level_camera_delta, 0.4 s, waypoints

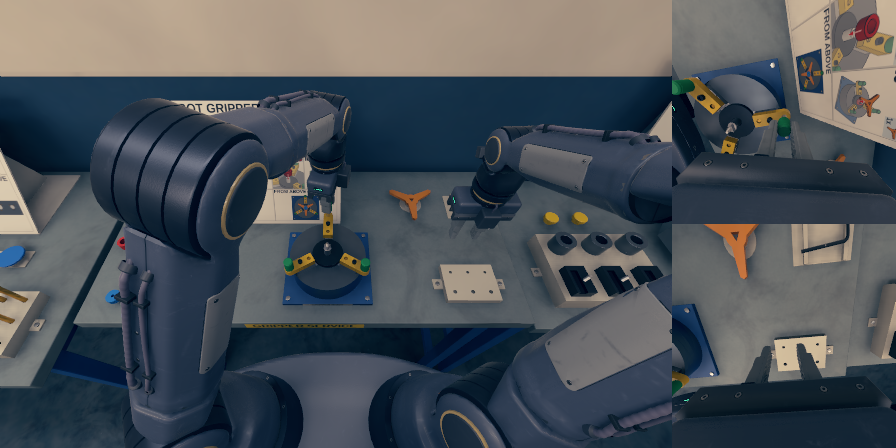R 271 523 350, 0 100 0, 100 0 -1, 35. L -18 514 422, 0 100 0, 26 0 97, 18. Base. Head 0 54. Camera 645, 0 81 58, 100 0 0

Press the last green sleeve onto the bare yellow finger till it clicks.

R500500500 L500506499500500500482 B500500500
